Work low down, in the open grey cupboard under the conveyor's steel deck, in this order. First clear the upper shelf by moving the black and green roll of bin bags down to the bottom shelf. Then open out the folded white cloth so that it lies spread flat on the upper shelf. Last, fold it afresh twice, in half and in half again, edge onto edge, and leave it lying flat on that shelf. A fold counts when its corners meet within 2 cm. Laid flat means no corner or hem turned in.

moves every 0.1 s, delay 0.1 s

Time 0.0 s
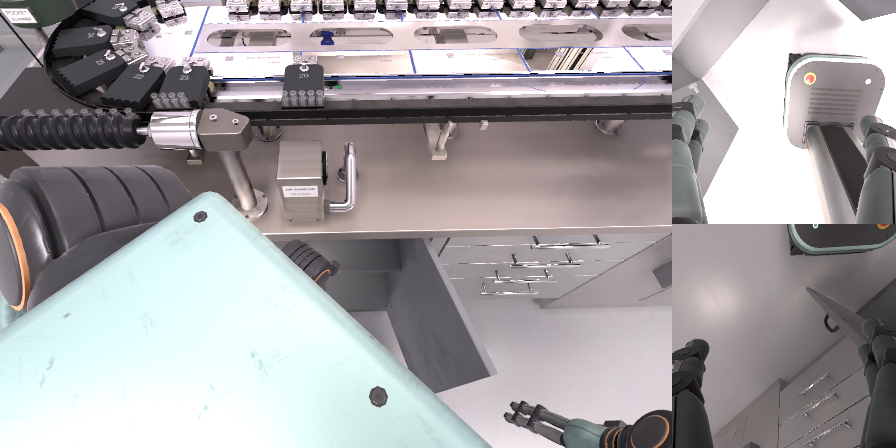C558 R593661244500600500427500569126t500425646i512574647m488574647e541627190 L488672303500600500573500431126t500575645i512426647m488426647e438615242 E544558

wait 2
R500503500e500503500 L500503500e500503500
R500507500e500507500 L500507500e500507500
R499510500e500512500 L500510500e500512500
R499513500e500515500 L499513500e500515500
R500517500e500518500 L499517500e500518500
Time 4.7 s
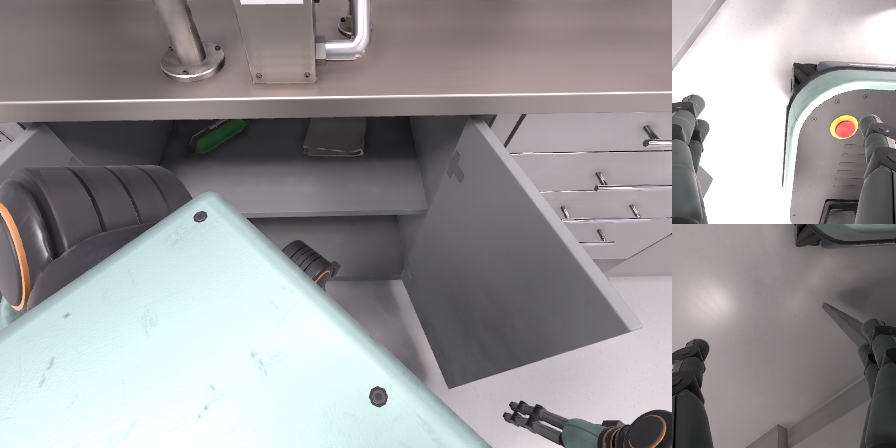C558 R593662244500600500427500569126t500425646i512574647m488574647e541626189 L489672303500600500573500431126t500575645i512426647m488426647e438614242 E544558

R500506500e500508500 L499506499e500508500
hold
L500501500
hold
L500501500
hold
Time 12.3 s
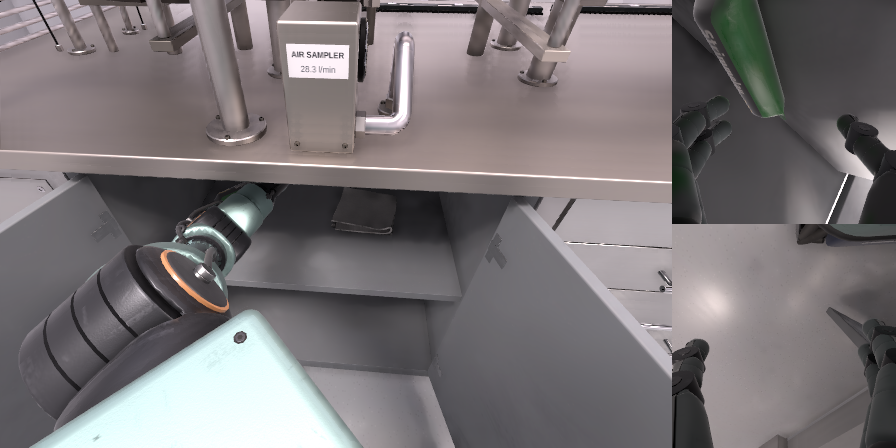C544 R593666230500600500435500576126t500425646i512574647m488574647e536632181 L443636422428568514535553423092t500555645i512446647m488446647e450598343 E550544

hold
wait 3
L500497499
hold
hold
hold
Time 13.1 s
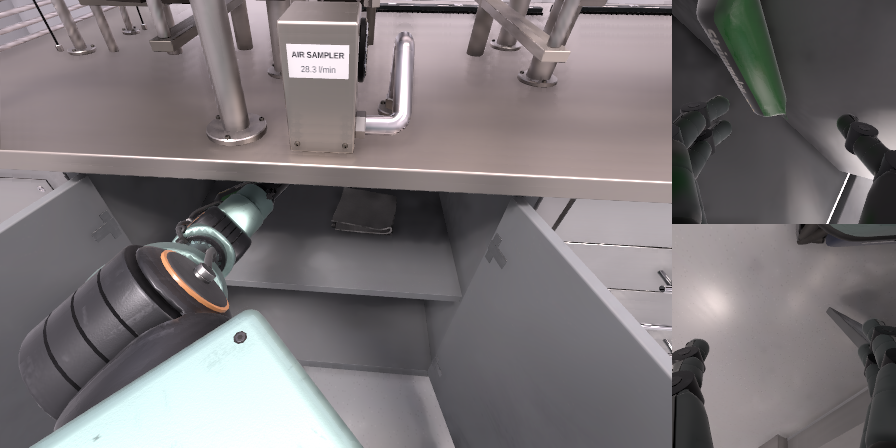C544 R593666230500600500435500576126t500425646i512574647m488574647e536632181 L443636422427567515534554423092t500555645i512446647m488446647e450598343 E550544

L493504509501500493500t500494500i500504500m500504500
L486509518503500486500
L483510523504500483500i500504500m500504500
L485510522503501482500t500501500i500499500m500499500
L487509519503500482500t500495500i500504500m500504500
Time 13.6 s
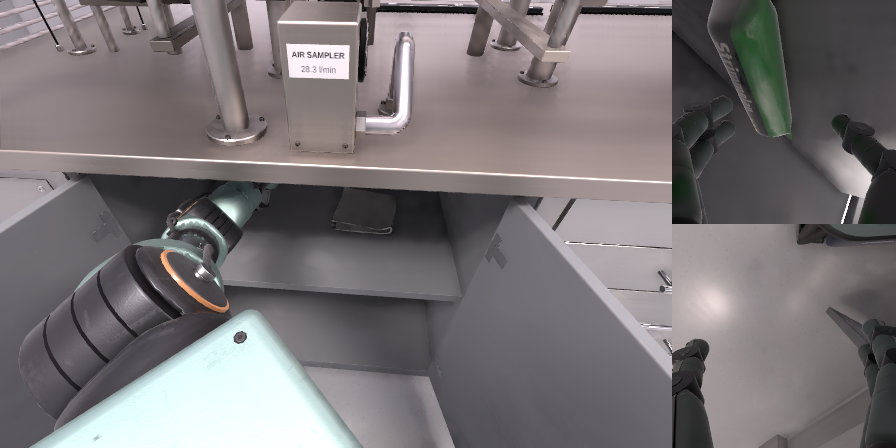C544 R593666230500600500435500576126t500425646i512574647m488574647e536632181 L439639429438577517542550425083t500550645i512449647m488449647e446593345 E550544

L487509516503498482500t500501500i500502500m500502500
L490509511503497482500t500496500i500505500m500505500
L493507508502496484500t500487500i500511500m500511500
L500498499500500500500t500499501i500503500m500503500
Lt500493500i500506500m500506500
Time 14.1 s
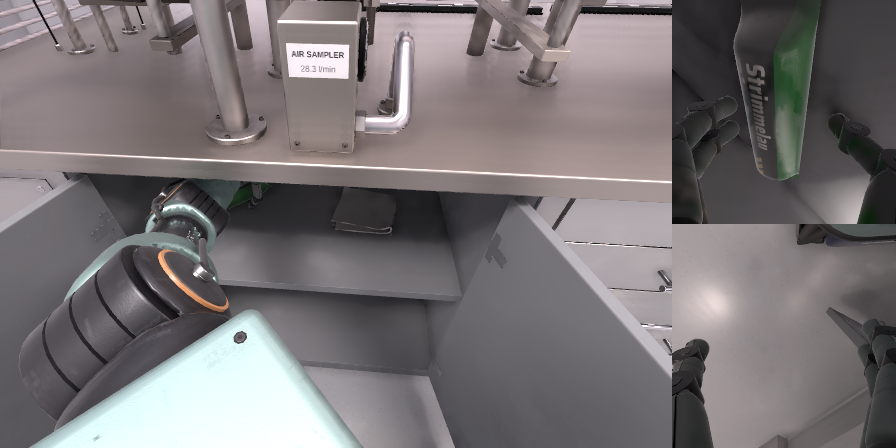C544 R593666230500600500435500576126t500425646i512574647m488574647e536632181 L435644435459589518555540427073t500545645i512454647m488454647e442587347 E550544

Lt500490498i500508499m500508499
Lt500487498i500510499m500510499
Li500507499m500507499
L500499499500500500500t500485497i500516498m500515498
L500501497t500486497i500516498m500515498
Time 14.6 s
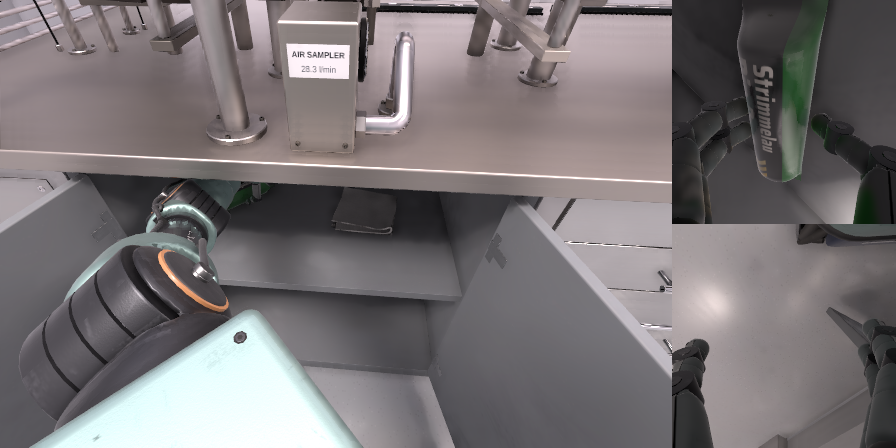C544 R593666230500600500435500576126t500425646i512574647m488574647e536632181 L435645435459589518555540427049t500531644i512465646m488465646e442587347 E550544

L500504495t500487497i500516498m500515498
L500507493t500487497
L500498500500500500500t500510502i500496501m500495501
Lt500522501i500487500m500485500
L500499501t500528500i500481499m500479499
